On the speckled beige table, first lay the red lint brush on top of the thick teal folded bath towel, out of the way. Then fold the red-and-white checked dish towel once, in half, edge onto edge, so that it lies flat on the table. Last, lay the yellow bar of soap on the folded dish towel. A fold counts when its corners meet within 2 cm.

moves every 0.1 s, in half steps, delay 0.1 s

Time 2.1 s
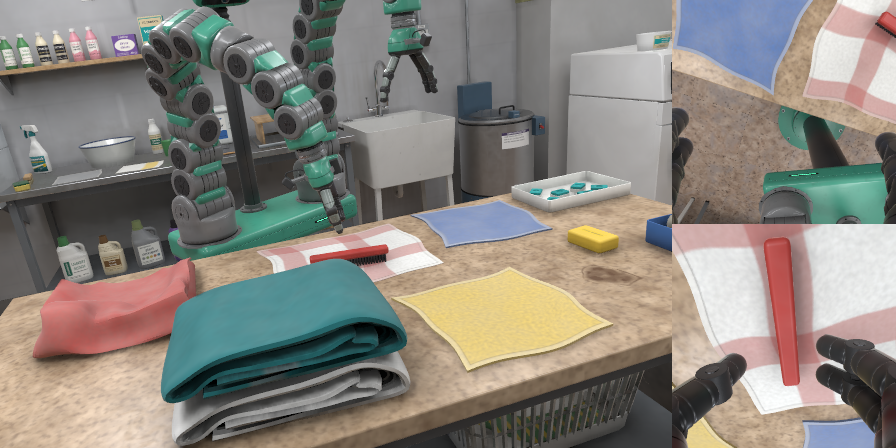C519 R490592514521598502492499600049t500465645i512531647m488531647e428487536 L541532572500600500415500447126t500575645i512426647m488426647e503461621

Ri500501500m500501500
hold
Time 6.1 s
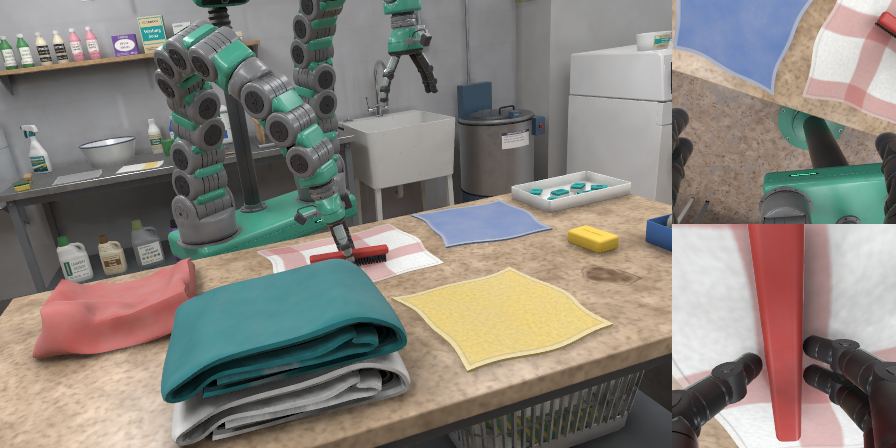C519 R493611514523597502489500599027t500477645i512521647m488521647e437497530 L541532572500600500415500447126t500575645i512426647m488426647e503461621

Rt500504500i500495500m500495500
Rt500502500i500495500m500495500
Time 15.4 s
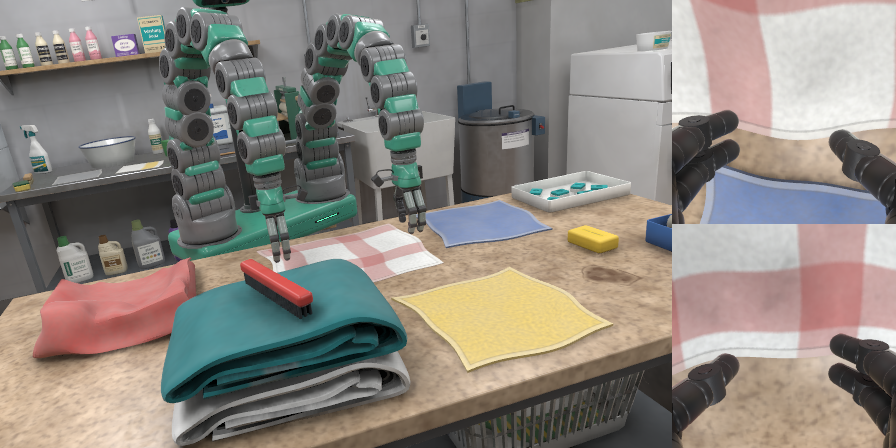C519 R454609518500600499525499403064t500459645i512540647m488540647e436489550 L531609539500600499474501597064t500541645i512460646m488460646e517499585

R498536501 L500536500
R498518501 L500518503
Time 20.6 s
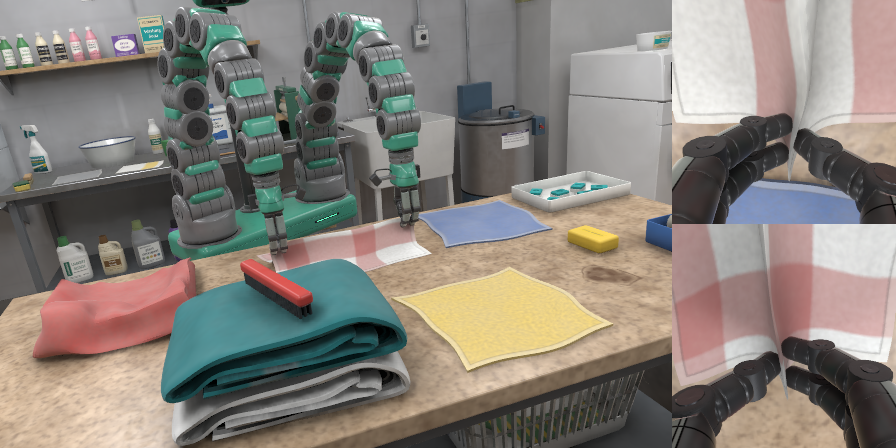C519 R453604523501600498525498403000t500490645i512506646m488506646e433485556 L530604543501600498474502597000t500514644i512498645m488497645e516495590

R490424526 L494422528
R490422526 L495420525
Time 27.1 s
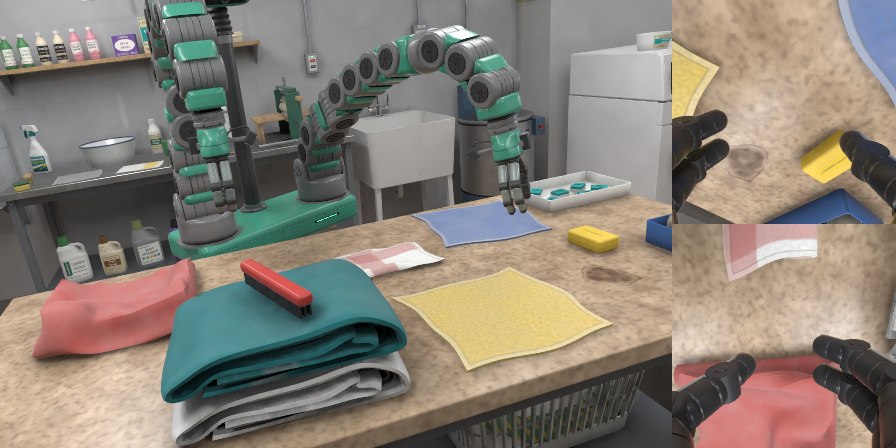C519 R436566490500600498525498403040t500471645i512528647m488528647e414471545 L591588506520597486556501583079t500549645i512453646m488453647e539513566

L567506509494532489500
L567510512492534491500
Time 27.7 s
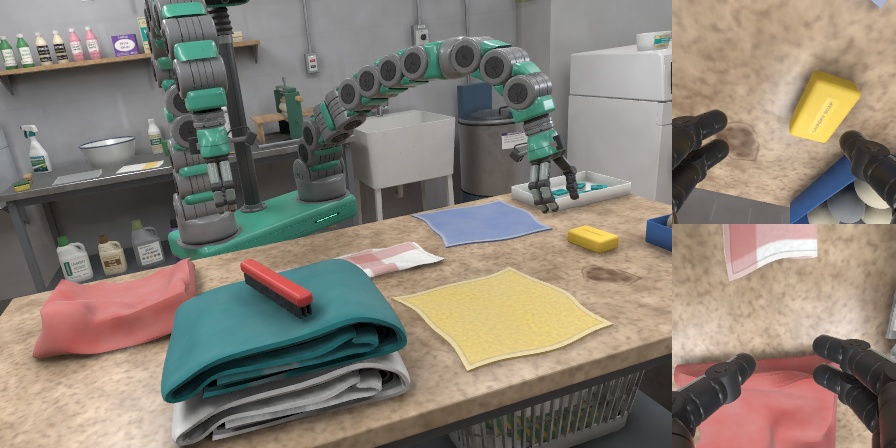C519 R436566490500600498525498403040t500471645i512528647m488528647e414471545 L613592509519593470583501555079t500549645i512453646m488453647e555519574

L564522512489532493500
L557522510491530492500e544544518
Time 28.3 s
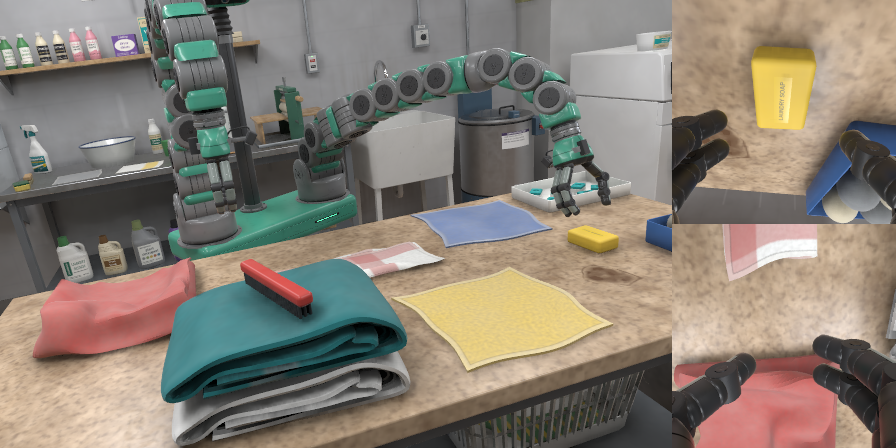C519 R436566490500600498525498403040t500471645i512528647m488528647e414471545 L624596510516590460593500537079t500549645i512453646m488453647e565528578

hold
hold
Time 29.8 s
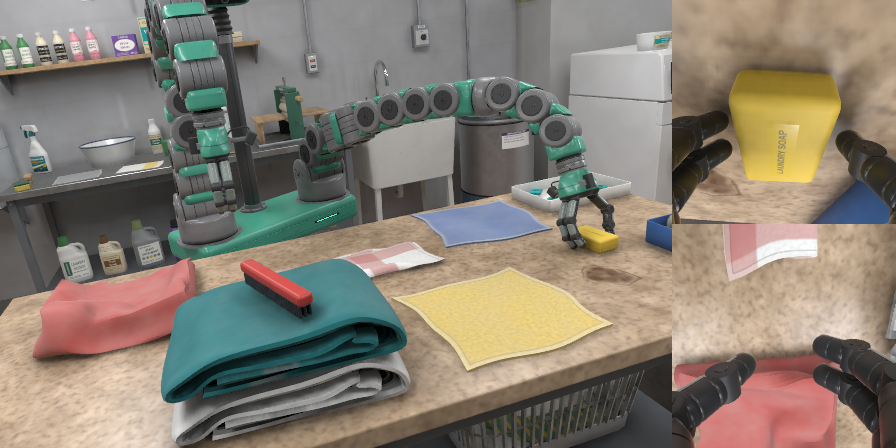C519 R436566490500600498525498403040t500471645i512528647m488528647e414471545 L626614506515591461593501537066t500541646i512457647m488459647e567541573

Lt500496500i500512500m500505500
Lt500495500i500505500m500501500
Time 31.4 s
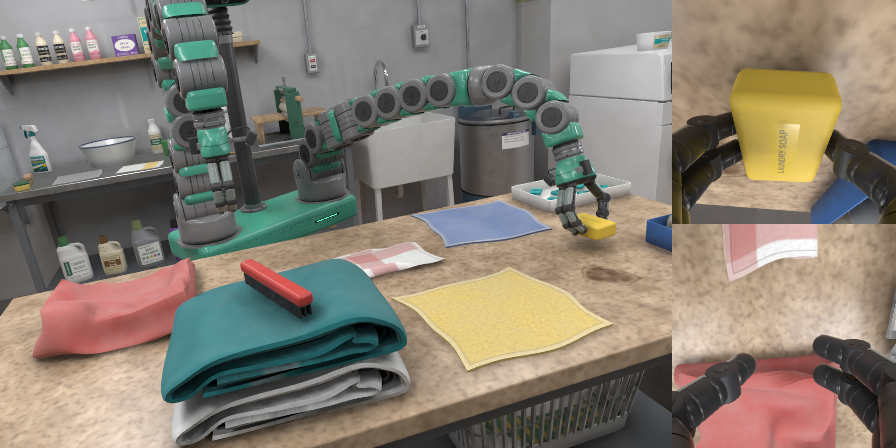C519 R436566490500600498525498403040t500471645i512528647m488528647e414471545 L621602506516590460593500538051t500533645i512466646m488466647e562527576

L402466503e434428521
L395482501
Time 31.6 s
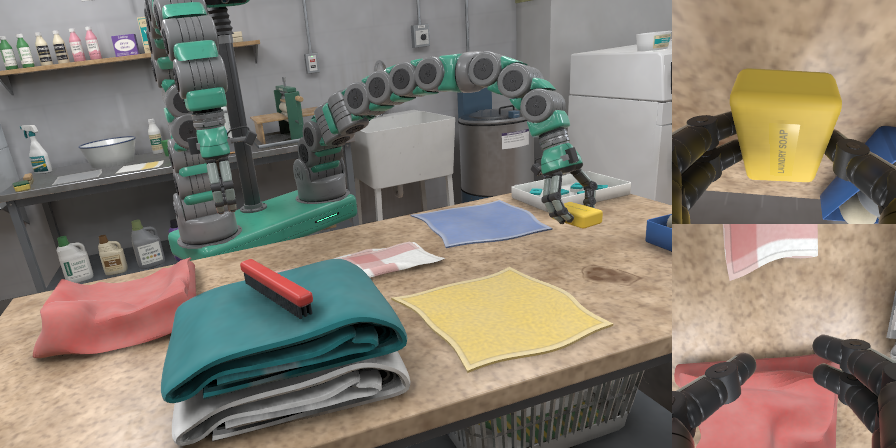C519 R436566490500600498525498403040t500471645i512528647m488528647e414471545 L611598506516590460593500537051t500533645i512466646m488466647e554519578

L394488504
R500500500 L394492504
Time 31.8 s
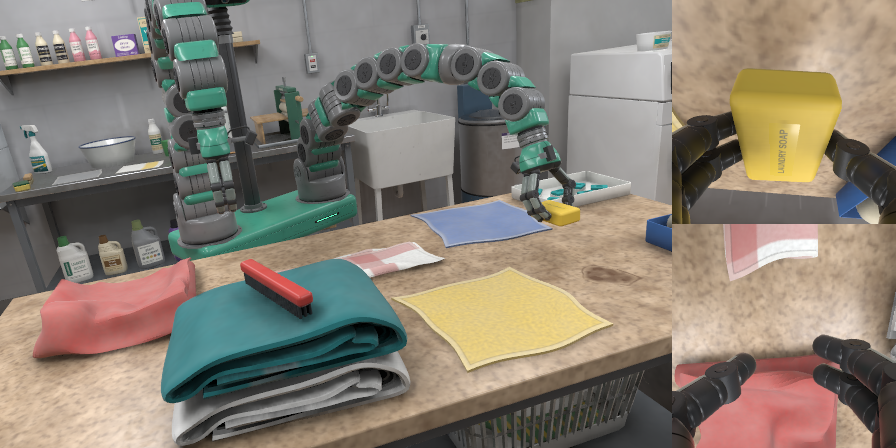C519 R436566490500600498525499403040t500471645i512528647m488528647e414471545 L603596506516590460593500538051t500533645i512466646m488466647e551515580

L396494503
L394498504
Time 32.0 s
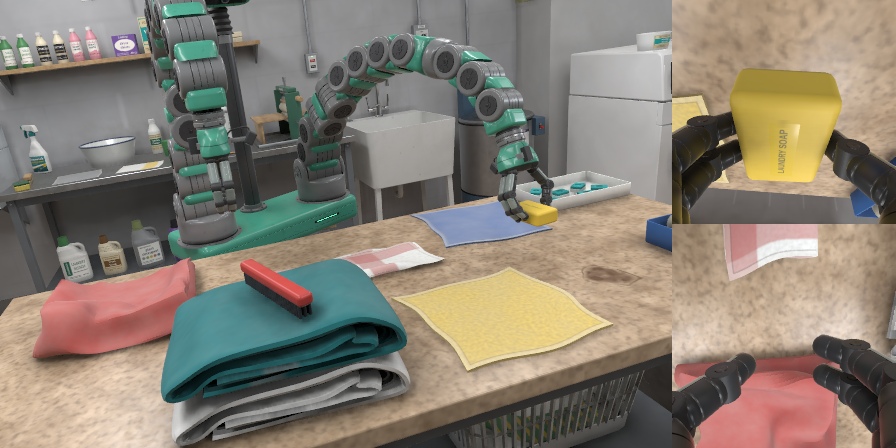C519 R436566490500600498525498403040t500471645i512528647m488528647e414471545 L588595507517590460593499538051t500533645i512466646m488466647e541507583

R500500500 L393498503
L393502503
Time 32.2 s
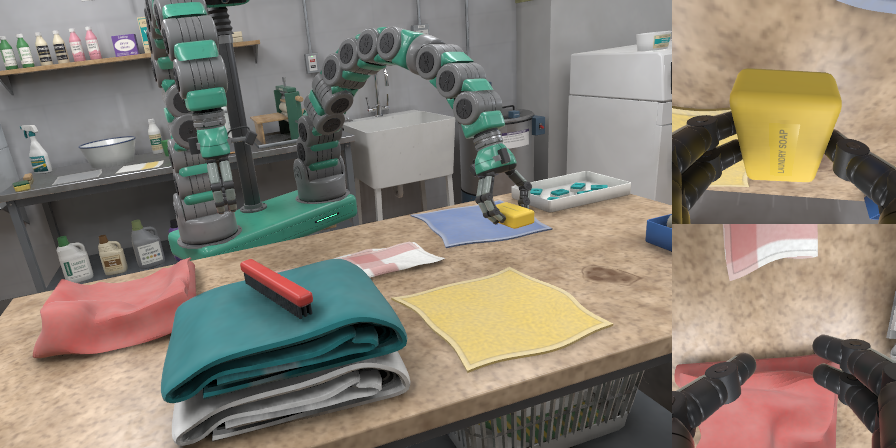C519 R436566490500600498525498403040t500471645i512528647m488528647e414471545 L576595508517590460593499538051t500533645i512466646m488466647e534503584

L394498504
L393498503
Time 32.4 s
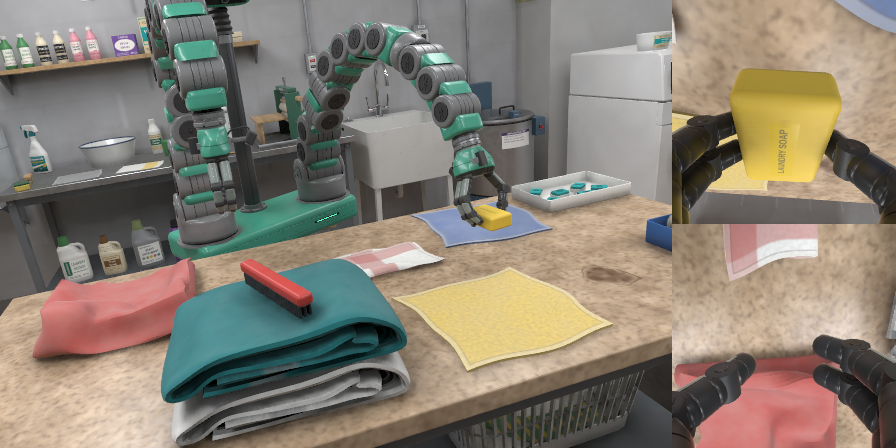C519 R436566490500600498525498403040t500471645i512528647m488528647e414471545 L565595508517590460593499538051t500533645i512466646m488466647e526499584

L393500503
L395498501
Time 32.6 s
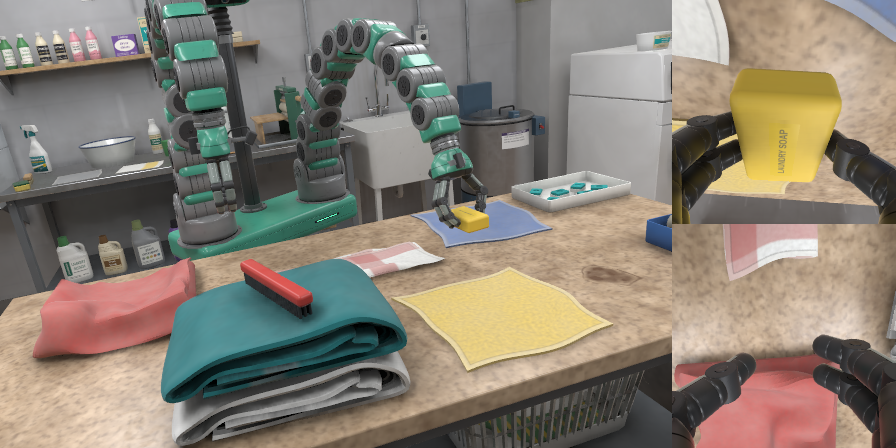C519 R436566490500600498525498403040t500471645i512528647m488528647e414471545 L556595508517590460593499538051t500533645i512466646m488466647e522498584

L393502503
L395504501
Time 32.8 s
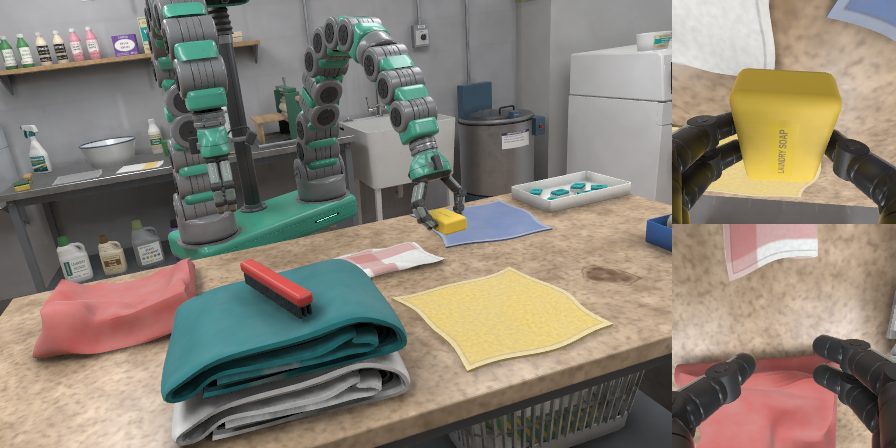C519 R436566490500600498525498403040t500471645i512528647m488528647e414471545 L544595509517590460593500538051t500533645i512466646m488466647e513496584

L393504500
L393512503
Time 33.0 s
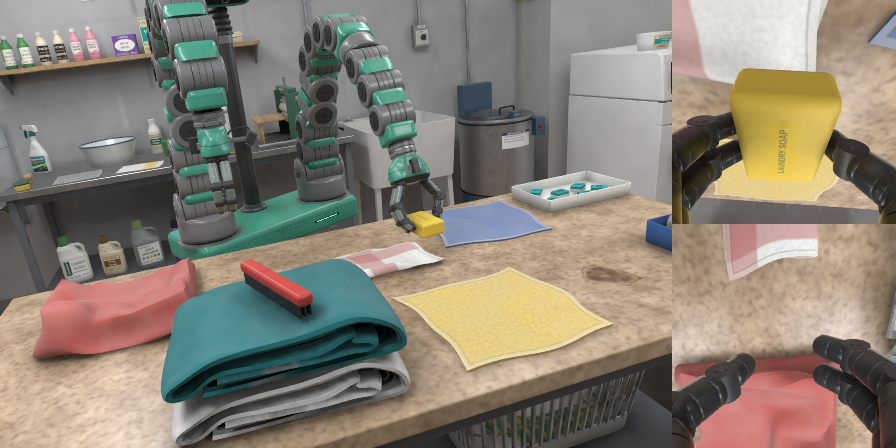C519 R436566490500600498525498403040t500471645i512528647m488528647e414471545 L530596509516590460593500538051t500533645i512466646m488466647e500494584

L394516504
L396522503
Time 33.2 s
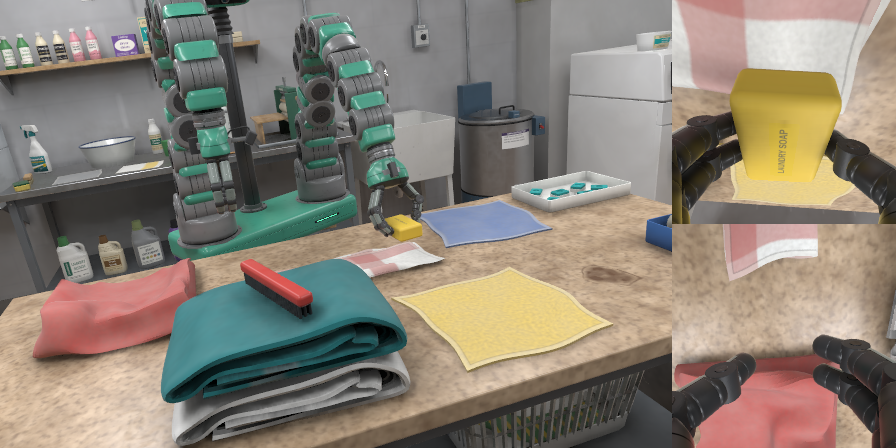C519 R436566490500600498525498403040t500471645i512528647m488528647e414471545 L521597509516590461593500538051t500533645i512466646m488466647e495494583

L400528502
L424544503
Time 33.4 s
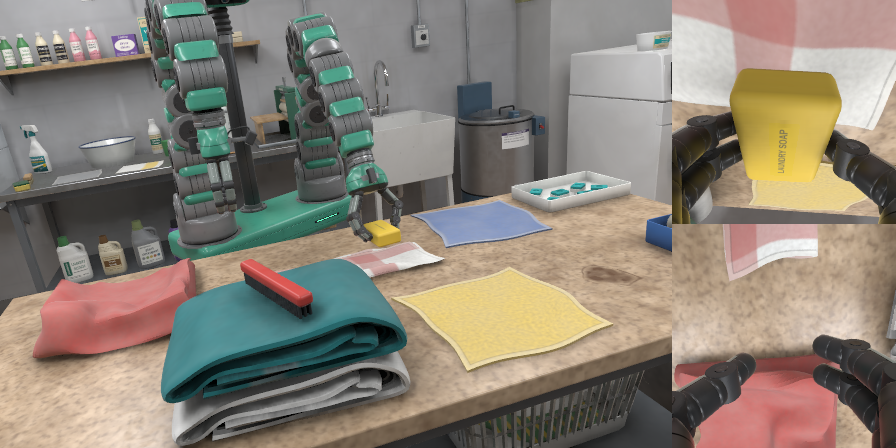C519 R436566490500600498525498403040t500471645i512528647m488528647e414471545 L509599509516590460593500538051t500533645i512466646m488466647e485494583

L453558503
L477556501
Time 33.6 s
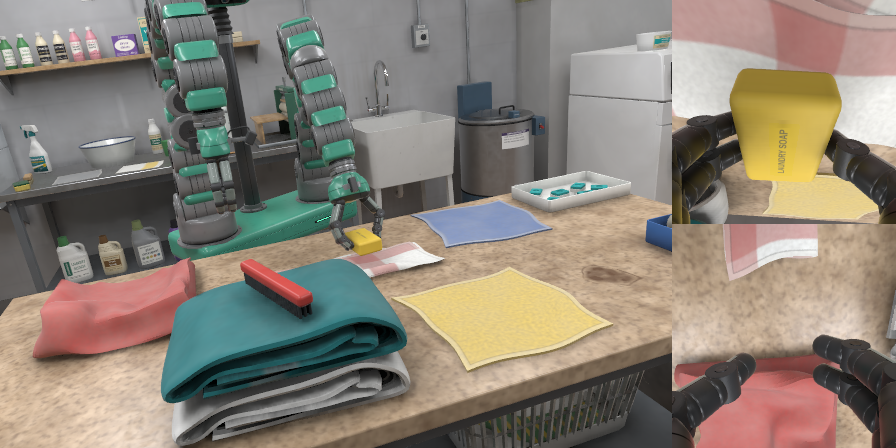C519 R436566490500600498525498403040t500471645i512528647m488528647e414471545 L499605510516591461593500538051t500533645i512466646m488466647e476499580

L493544501
L500526500
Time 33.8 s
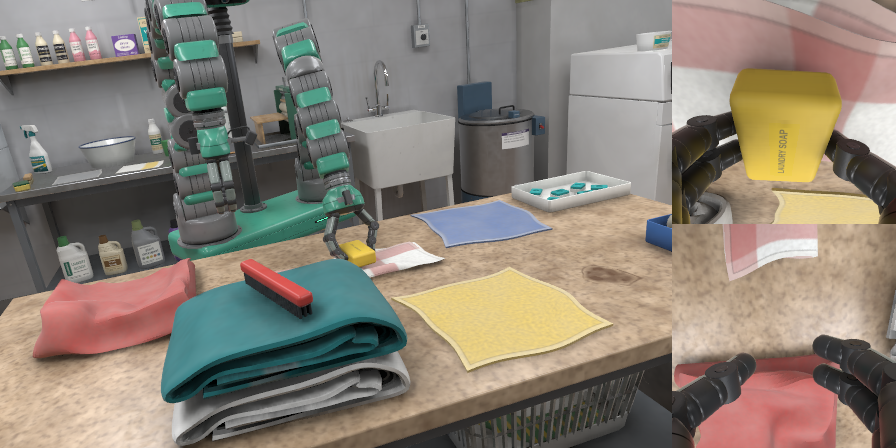C519 R436566490500600498525498403040t500471645i512528647m488528647e414471545 L498611510516591461593500538051t500533645i512466646m488466647e476502578

L500508500500500500500
hold
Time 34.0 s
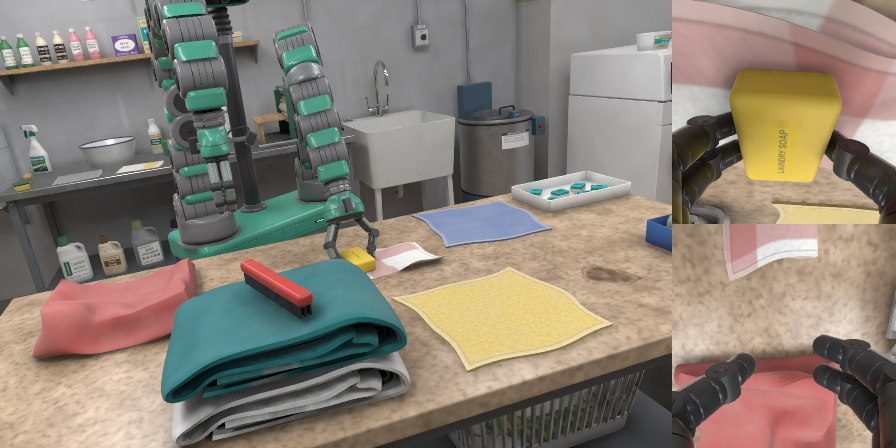C519 R436566490500600498525498403040t500471645i512528647m488528647e414471545 L498613510516591461593500538051t500533645i512466646m488466647e476502577

hold
hold
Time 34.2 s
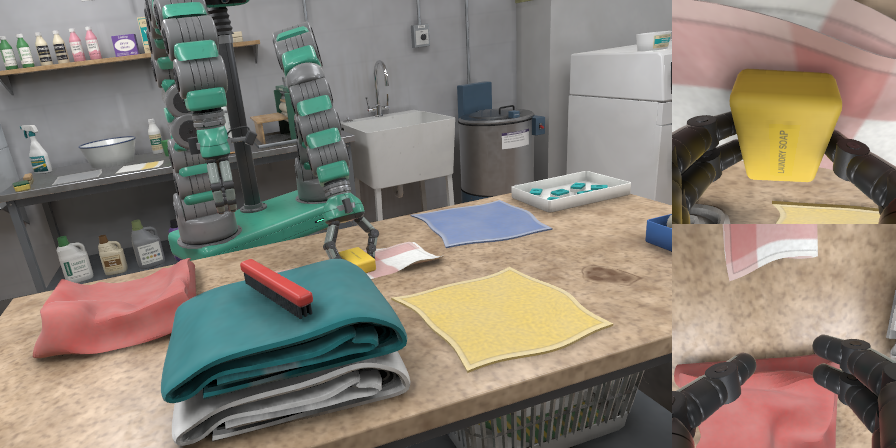C519 R436566490500600498525498403040t500471645i512528647m488528647e414471545 L498613510516591461593500538051t500533645i512466646m488466646e476502577

Lt500487497i500511499m500512498
Lt500495499i500504499m500505499
Lt500501500i500499500m500499500
Lt500501500
Lt500501500i500498500m500498500
Lt500502500i500498500m500498500
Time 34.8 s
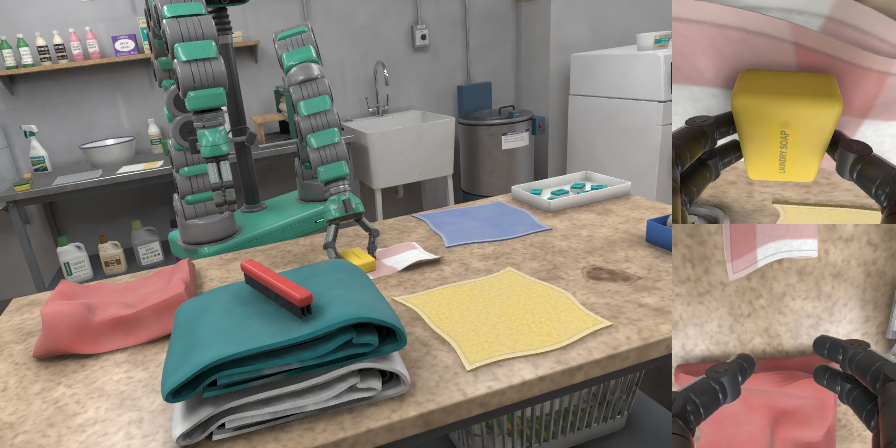C519 R436566490500600498525498403040t500471645i512528647m488528647e414471545 L498613510516591461593500538055t500536645i512464646m488464647e476502577

Lt500505500i500495500m500495500
Lt500506500
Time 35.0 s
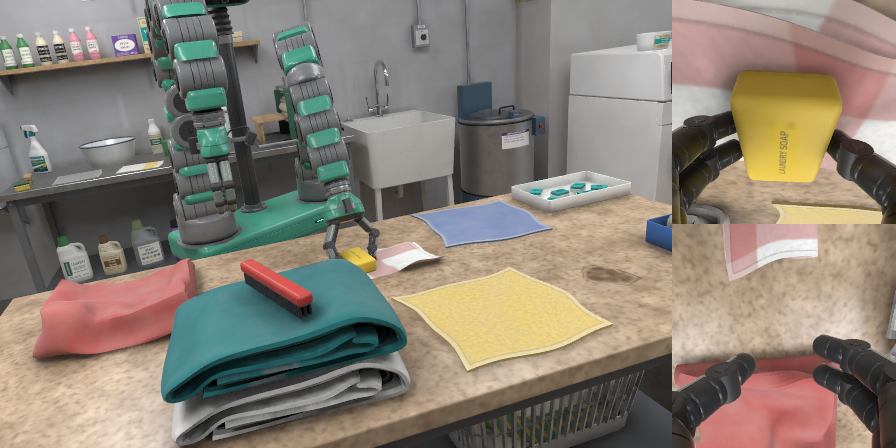C519 R436566490500600498525498403040t500471645i512528647m488528647e414471545 L498613510516591461593500538058t500538645i512463646m488463647e476502577

Lt500504500
hold
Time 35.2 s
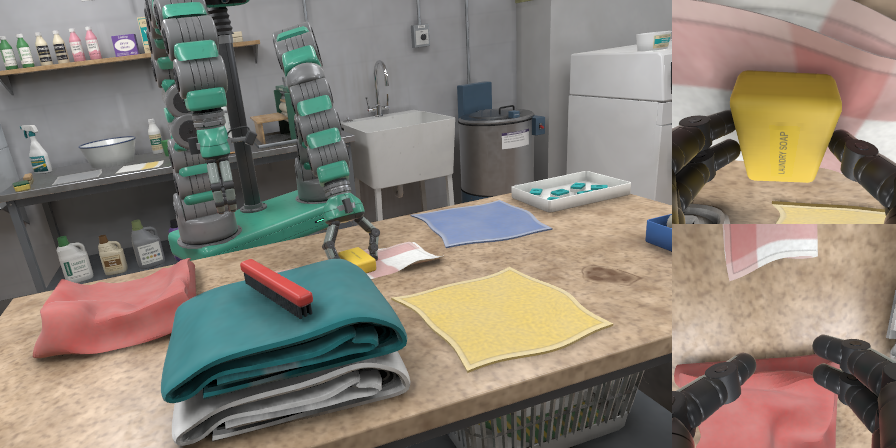C519 R436566490500600498525498403040t500471645i512528647m488528647e414471545 L498613510516591461593500538063t500541645i512460646m488460647e476502577

L500498500t500502500i500498500m500498500
L501474502t500507500i500493500m500493500
L500444503t500508500i500493500m500493500
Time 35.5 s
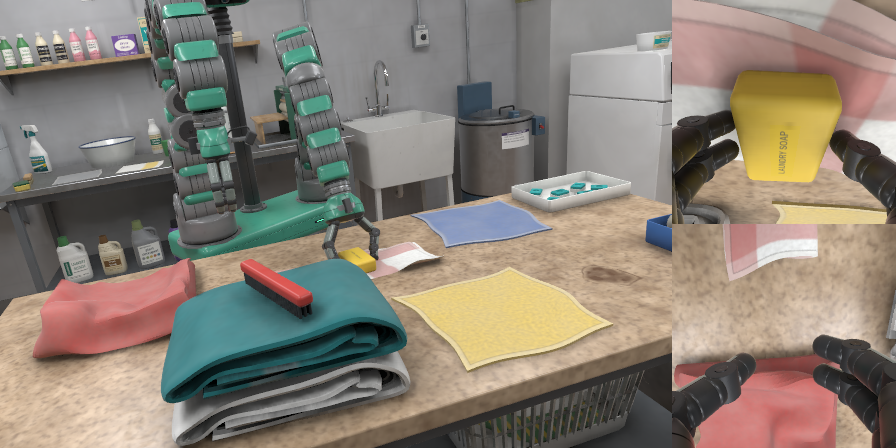C519 R436566490500600498525498403040t500471645i512528647m488528647e414471545 L498613510516591461593500538065t500542645i512459646m488459647e476502577

L498420507t500506500m500494500
L496406511
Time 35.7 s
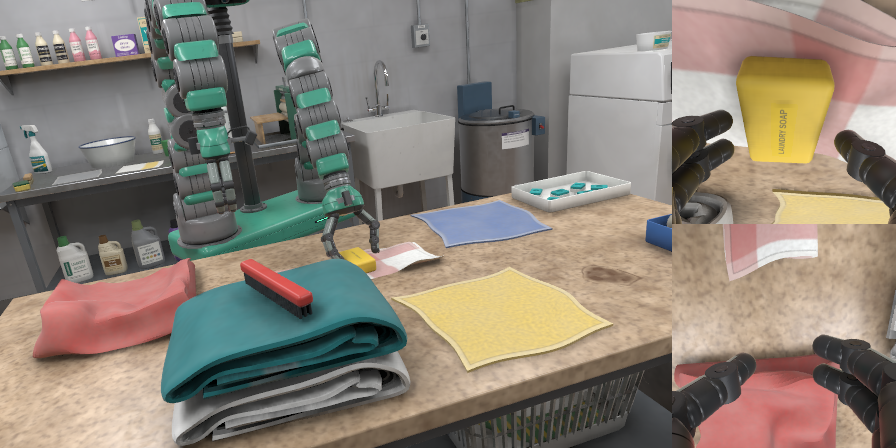C519 R436566490500600498525498403040t500471645i512528647m488528647e414471545 L498605511516591461593500538077t500548645i512454646m488454647e476496583

L493398514
L491398518e484446552
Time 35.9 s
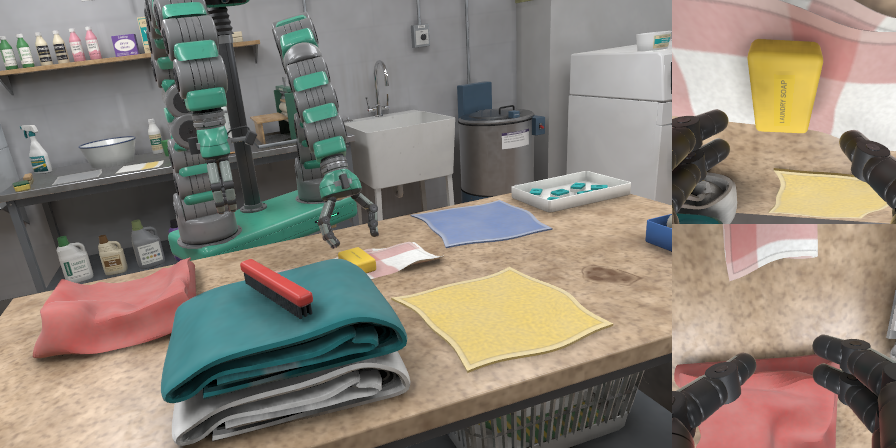C519 R436566490500600498525498403040t500471645i512528647m488528647e414471545 L497594512516591461593500538079t500549645i512453646m488452647e475489589

L492414519
L494430515
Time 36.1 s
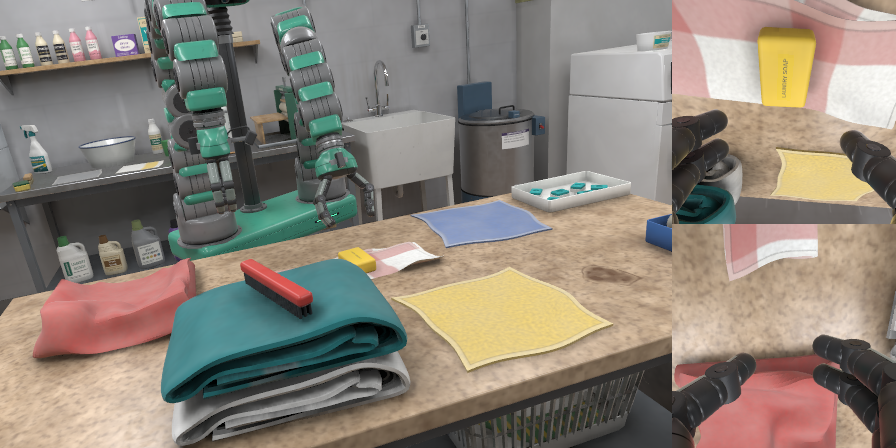C519 R436566490500600498525498403040t500471645i512528647m488528647e414471545 L496586514516590460593500538079t500549645i512453646m488452647e474486592

L495458509
L498486501
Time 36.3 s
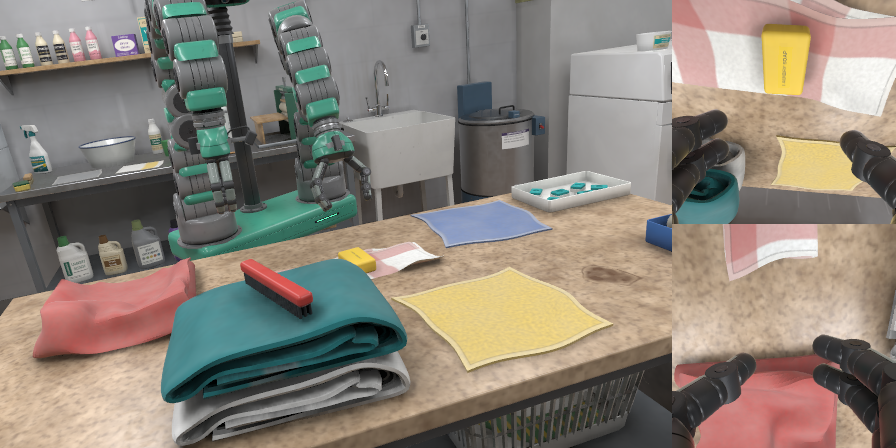C519 R436566490500600498525498403040t500471645i512528647m488528647e414471545 L495577516516590460593500538080t500549645i512453646m488452647e473481597

hold
hold
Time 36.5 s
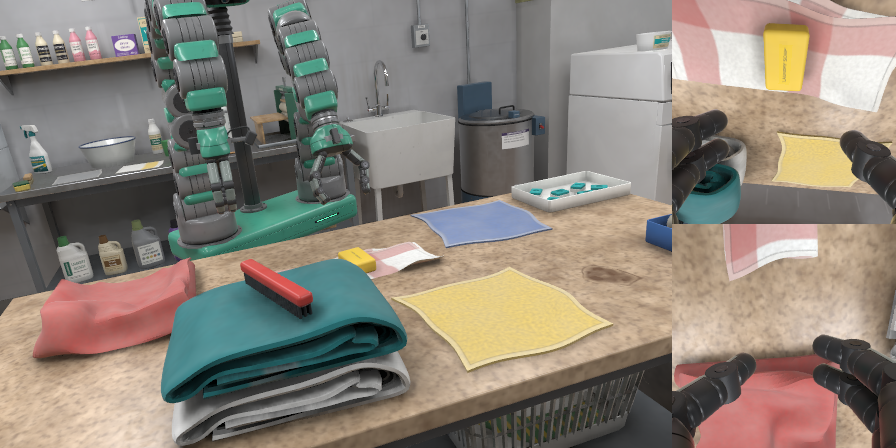C519 R436566490500600498525498403040t500471645i512528647m488528647e414471545 L495576516516591461593500538080t500549645i512453646m488452647e473481597

hold
hold
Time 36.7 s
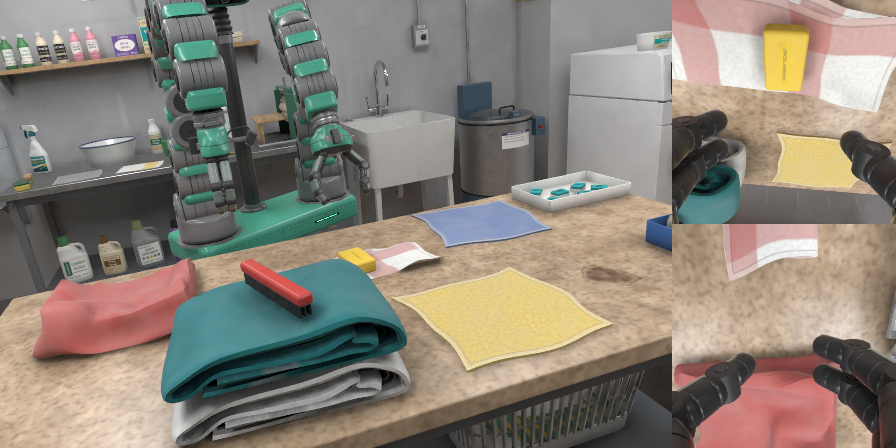C519 R436566490500600498525498403040t500471645i512528647m488528647e414471545 L495576516516591461593500538080t500549645i512453646m488452647e473481597

hold
hold
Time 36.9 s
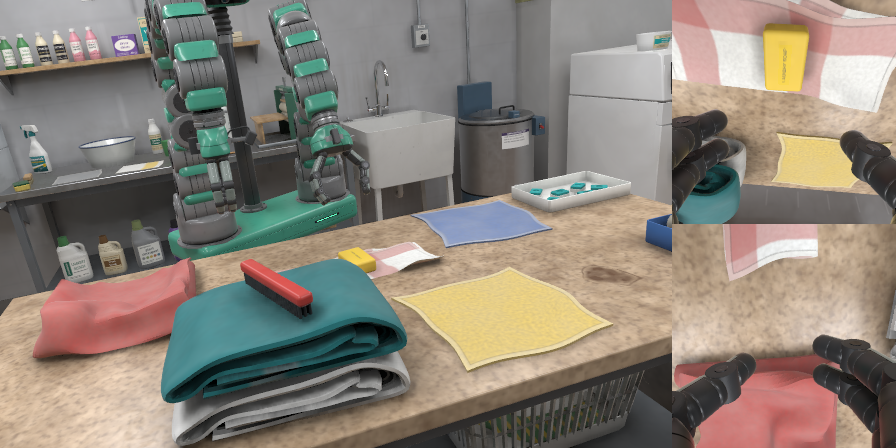C519 R436566490500600498525498403040t500471645i512528647m488528647e414471545 L495576516516591461593500538080t500549645i512453646m488452647e473481597

hold
hold
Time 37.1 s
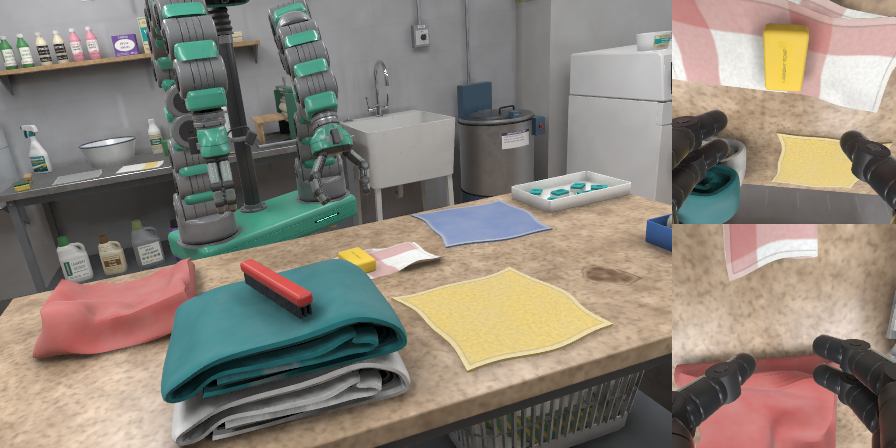C519 R436566490500600498525498403040t500471645i512528647m488528647e414471545 L495576516516591461593500538080t500549645i512453646m488452647e473481597

hold
hold
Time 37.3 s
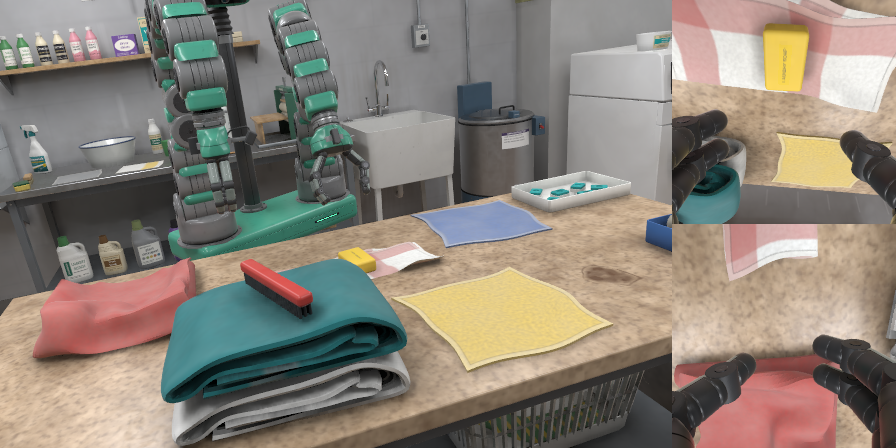C519 R436566490500600498525498403040t500471645i512528647m488528647e414471545 L495576516516591461593500538080t500549645i512453646m488452647e473481597

done
